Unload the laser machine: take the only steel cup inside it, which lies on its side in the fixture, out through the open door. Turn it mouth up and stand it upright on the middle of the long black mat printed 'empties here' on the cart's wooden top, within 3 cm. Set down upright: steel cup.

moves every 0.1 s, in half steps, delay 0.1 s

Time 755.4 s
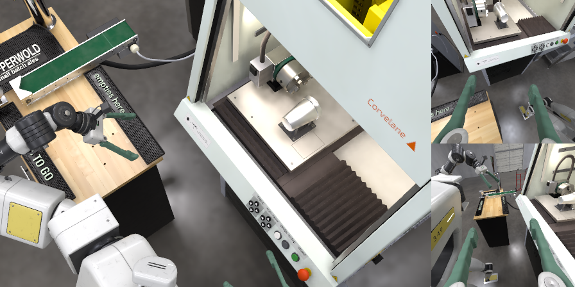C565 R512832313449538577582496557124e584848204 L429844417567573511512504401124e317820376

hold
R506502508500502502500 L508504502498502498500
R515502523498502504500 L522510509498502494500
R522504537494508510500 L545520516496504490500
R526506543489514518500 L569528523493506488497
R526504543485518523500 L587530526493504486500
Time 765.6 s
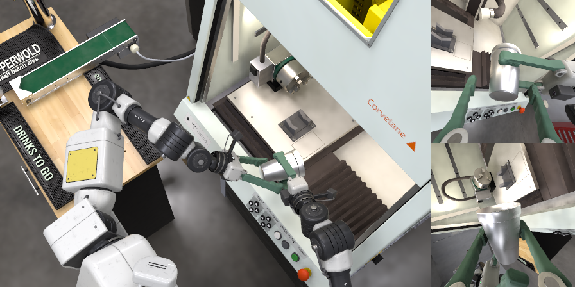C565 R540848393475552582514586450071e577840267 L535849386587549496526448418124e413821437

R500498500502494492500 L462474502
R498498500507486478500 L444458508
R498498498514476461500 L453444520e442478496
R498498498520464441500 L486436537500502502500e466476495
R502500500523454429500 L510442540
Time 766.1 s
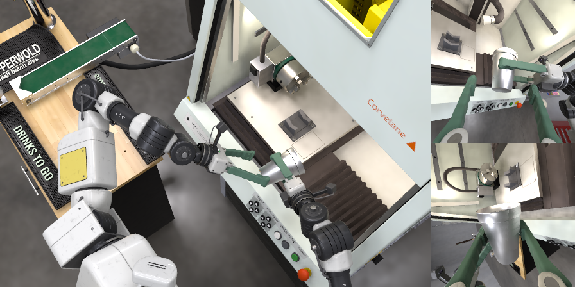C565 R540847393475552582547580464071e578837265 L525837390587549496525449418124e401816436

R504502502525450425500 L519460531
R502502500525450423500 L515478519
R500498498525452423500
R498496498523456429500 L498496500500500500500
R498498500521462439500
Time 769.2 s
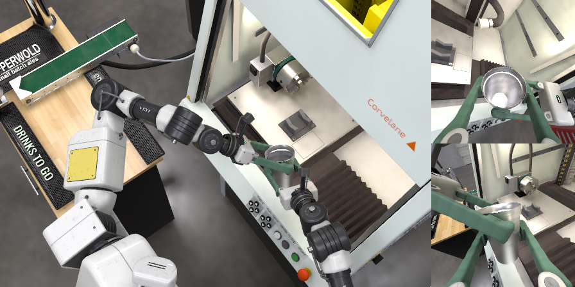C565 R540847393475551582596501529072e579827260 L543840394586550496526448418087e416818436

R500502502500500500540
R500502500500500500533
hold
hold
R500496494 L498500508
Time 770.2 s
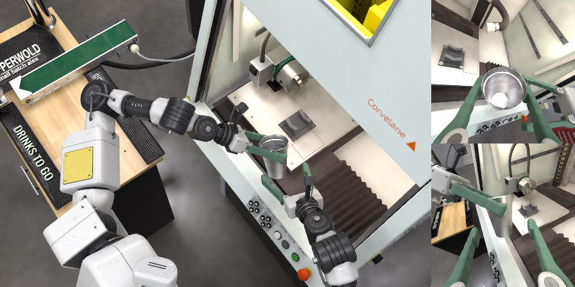C565 R543842384475551582596501529114e582826254 L538842406586550495526448418087e408821437

R507486476 L419516569504492502500e408516492
L409518560506490504500
R500498498 L406518556506488506500
L404516554506486508500
L404516552508484508500
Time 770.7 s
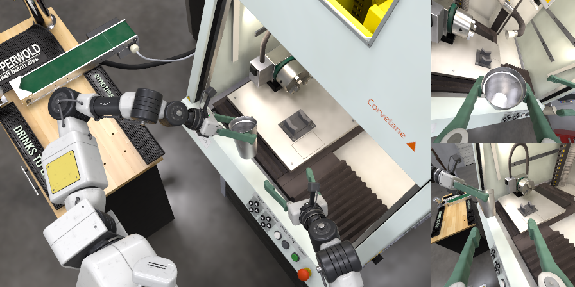C565 R544839380475551582596501529114e583824249 L512847425584553507536454419087e377827434

L406518552508484508500
L406516554508484508500
L404516554508484508500
L404516554508484508500
L404516554510486508500
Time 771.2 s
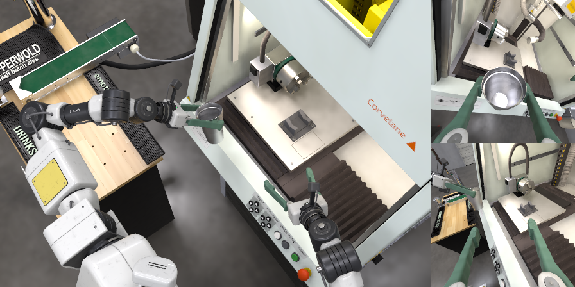C565 R544839380475551582596501529114e583824249 L488852439579557522550462422087e360831426

L406518554508486508500
L406518552508484508500e442518458
L404516552508484506500e444526454
L404516554508484506500
L404516554508484508500
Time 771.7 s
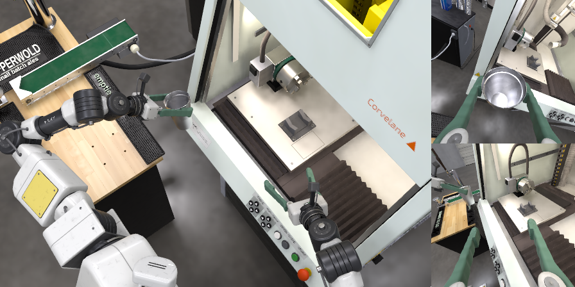C565 R544839380475551582596501529114e583824249 L459857455570560539564472428087e339837411

L404516554508484508500
L404516552510484508500
L404520552510482506500e464518450
L406526554508482506500e466520453
L410532554508484506500e472516455
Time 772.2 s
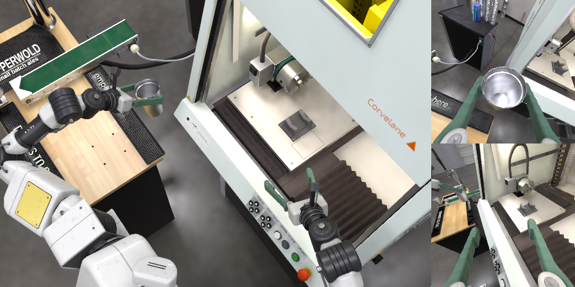C565 R544839380475551582596501529114e583824249 L432862471559561554576483437087e327842397

L412542552508484508500e472516455
L416550551510484508500e476518457
L424560549510484506500e478518457
Re500502502 L430570545508484506500e484522461
L436578543508484506500e487526469
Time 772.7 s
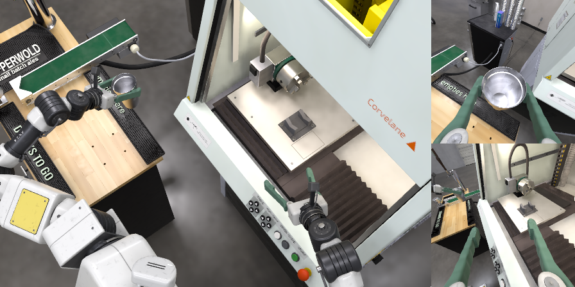C565 R544840380475552582596501529114e583824249 L410878485546560566585493448087e321847386

L446584542508486506500e493526474
L454594536508488506500e493526480
Re500492496 L465596533508490504500e499528486
L473598527504492502500e502534492
L481592525502496500500e506528500
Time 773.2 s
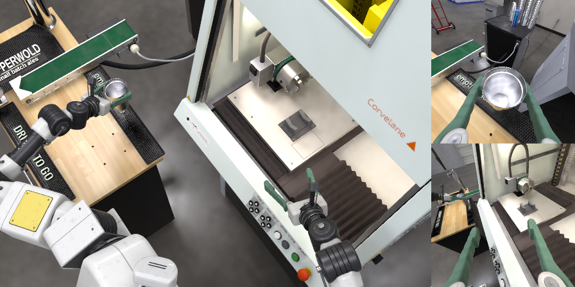C565 R544839380475551582596501529114e583823249 L398903495536558574590500457087e320854381

L485582519e510522506
L492558512e506516504
L498532506
hold
L502500500
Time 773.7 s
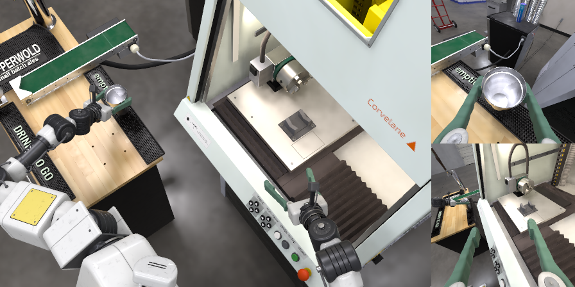C565 R544839380475551582596501529114e583823249 L395917498535557574590500457087e321858382

hold
L500500500
L500502500
L500506500
L500508502
L498510502
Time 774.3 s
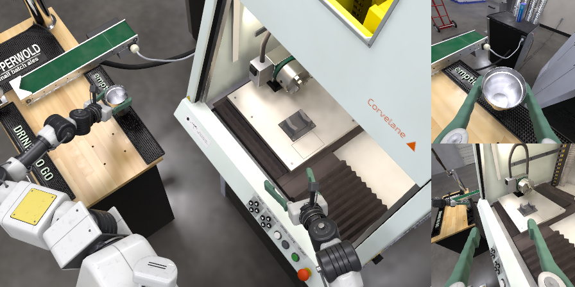C565 R544839380475551582596501529114e583823249 L395918498535557574590500457087e321858382

L498512500
L500510500
L500510500
L500512500
L500516500
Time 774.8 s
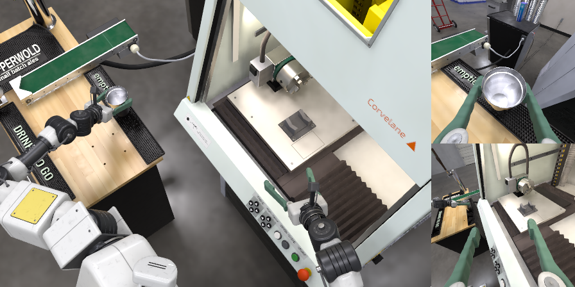C565 R544839380475551582596501529114e583823249 L395920499535557574590500457087e322858383

L500500500
hold
L500500504
hold
hold
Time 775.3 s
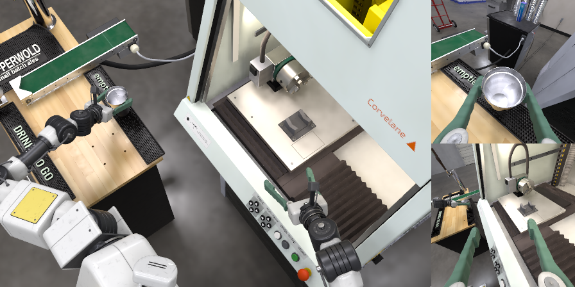C565 R544839380475551582596501529114e583823249 L395920499536557574590499457087e322858383

hold
L500500500500500500537
hold
hold
hold
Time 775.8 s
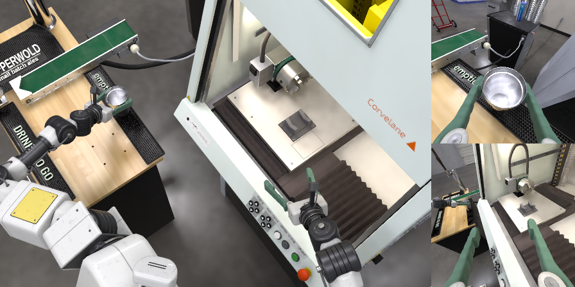C565 R544839380475551582596501529114e583823249 L395920499535557574590500457094e322858383

hold
hold
L498498496
L495490486
L487480473
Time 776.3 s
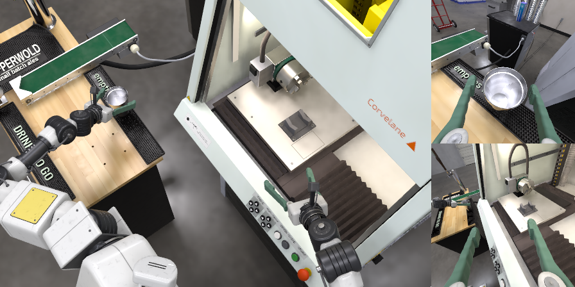C565 R544839380475551582596501529114e583823249 L395920498535557574590500457124e321858382

L480466459e478494453
L474456447e478490443
L473448439e475480435
L473444439e475474437
L476448445e480474443
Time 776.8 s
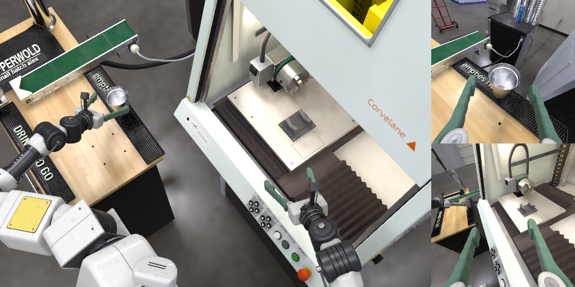C565 R544839380475551582596501529114e583823249 L389908484535557574590500457124e314853365

L482456457e486478451
L487468471500500500500e491482468
L491484482e495490478
Le498496492
hold
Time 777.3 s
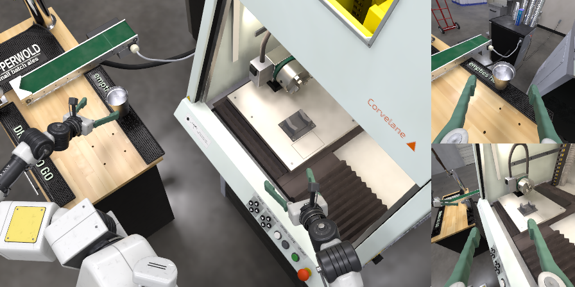C565 R544839380475551582596501529114e583823249 L384899475535557574591500458124e312849357

hold
hold
hold
hold
hold
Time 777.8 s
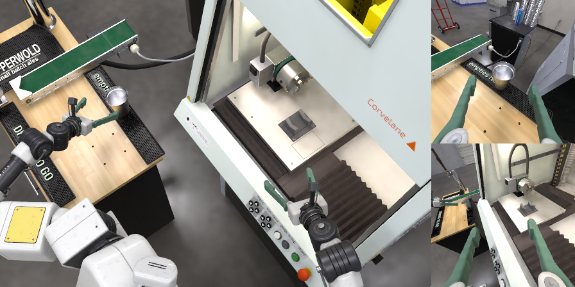C565 R544839380475551582596501529114e583823249 L384899475535557574590500457124e312849357

hold
hold
hold
hold
hold
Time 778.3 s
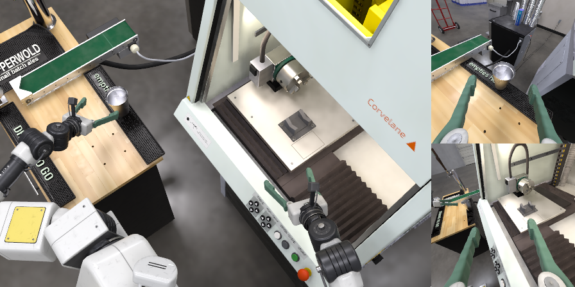C565 R544839380475551582596501529114e583823249 L384899476535557574590500457124e312849357

done
